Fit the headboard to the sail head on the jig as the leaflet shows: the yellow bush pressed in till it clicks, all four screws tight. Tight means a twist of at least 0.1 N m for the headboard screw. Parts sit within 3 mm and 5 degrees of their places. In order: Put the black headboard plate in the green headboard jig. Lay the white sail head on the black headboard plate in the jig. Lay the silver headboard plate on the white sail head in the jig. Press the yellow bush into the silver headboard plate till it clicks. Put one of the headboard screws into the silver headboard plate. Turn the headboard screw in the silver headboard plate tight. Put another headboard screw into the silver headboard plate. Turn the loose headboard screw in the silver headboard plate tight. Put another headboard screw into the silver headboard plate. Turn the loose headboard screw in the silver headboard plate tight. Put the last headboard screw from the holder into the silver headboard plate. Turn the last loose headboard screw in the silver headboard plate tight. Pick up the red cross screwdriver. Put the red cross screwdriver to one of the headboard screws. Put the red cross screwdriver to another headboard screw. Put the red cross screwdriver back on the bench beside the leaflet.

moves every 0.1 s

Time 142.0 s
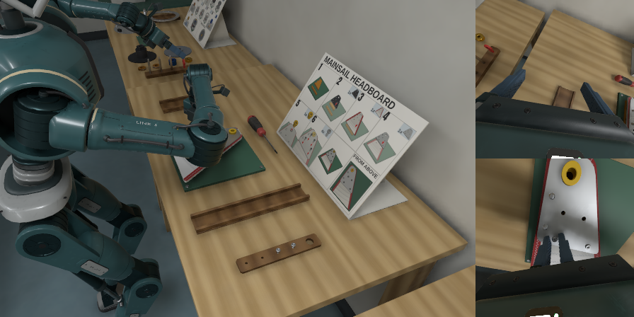C539 R472667477500600499582500443016e480614403 L443632566560571536552500415110e338592569

R499500500501441501500
R500499500500441500500
R500500500500441500500
R499500500501441501500
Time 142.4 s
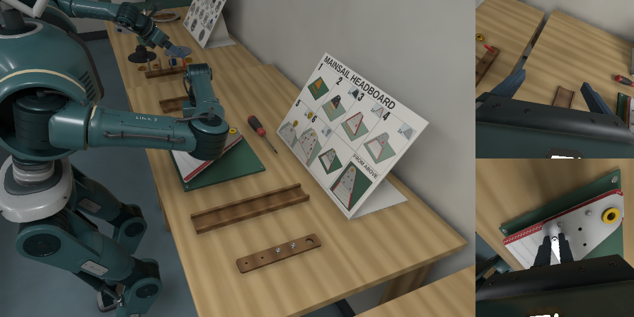C539 R471667477500600499596500530016e482610403 L443632566560571536552500415110e338592569

R500500500501441500500
R500500500501441500500
R500500500501441500500
R500500500500441500500
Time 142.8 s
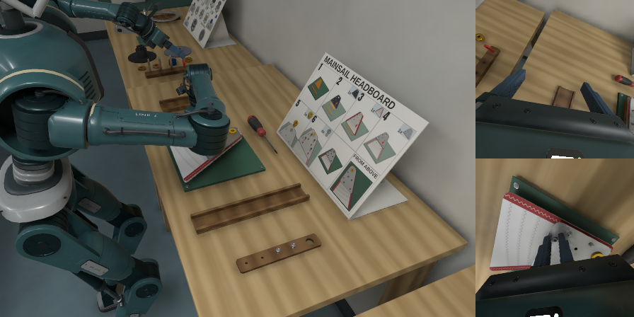C539 R471667477500600500537500593016e482607403 L443632566560571536552500415110e338592569

R500500500500441500500
R500499500500441501500
R500500500500441501500
R500500500501441500500
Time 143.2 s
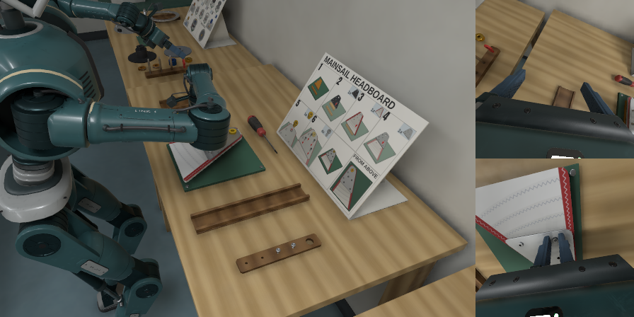C539 R471667477500600499450501587016e483605404 L443632566560571536552500415110e338592569

R500500500501442500500
R500500500501449500500
R500500500500461500484
R500500500500493500500
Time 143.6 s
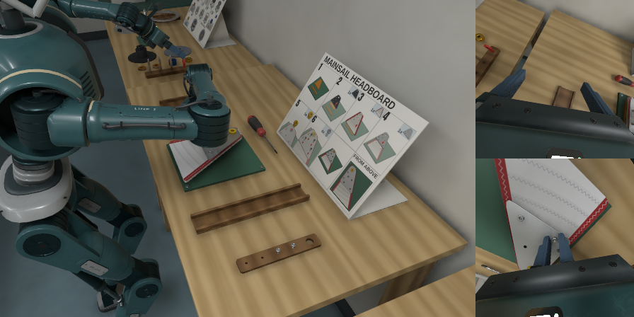C539 R471667477500600500404500529014e483603404 L443632566560571536552500415110e338592569

R500500500500526500500
R500500500500546500500
R500500500499556500500
R500500500499559500500
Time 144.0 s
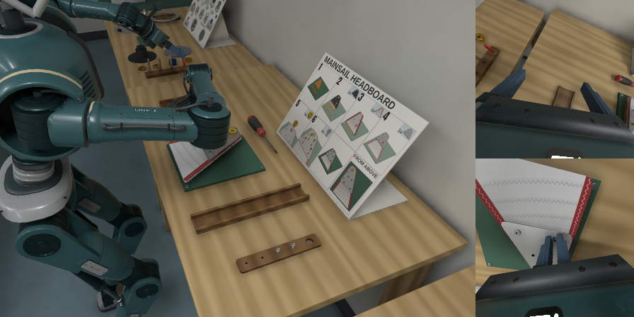C539 R471667477500600500437500577010e483604403 L443632566560571536552500415110e338592569

R500500500499559500500
R500500500499559500500
R500500500499559500500
R500500500499559499500
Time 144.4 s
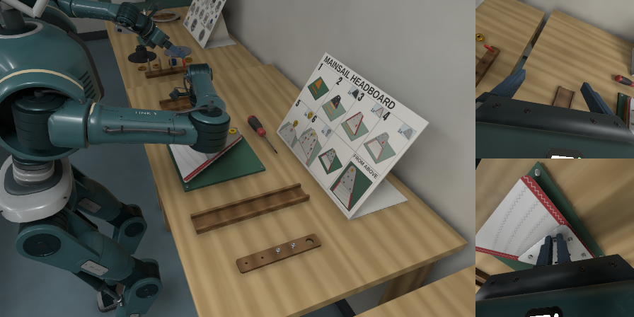C539 R471667478500600500521501598010e482607403 L443632566560571536552500415110e338592569

R500500500499559499500
R500500499500559500500
R500500499500559500500
R500500499499559500500
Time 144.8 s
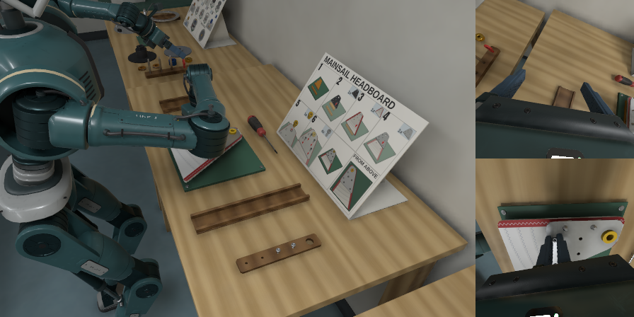C539 R471667478500600500590500544010e482610403 L443632566560571536552500415110e338592569

R500500499499559500500
R500500499499559500500e497511500
R500500499499559500500
R500500499499559500500
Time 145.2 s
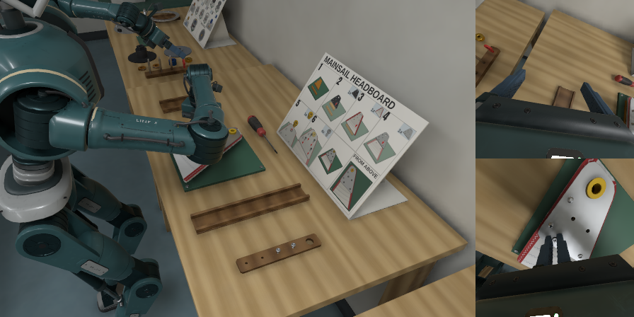C539 R472667478500600500591500458010e481614403 L443632566560571536552500415110e338592569

R500500499499559500500
R499500499499559500500
R499500499499559500500
R499500499499559500500
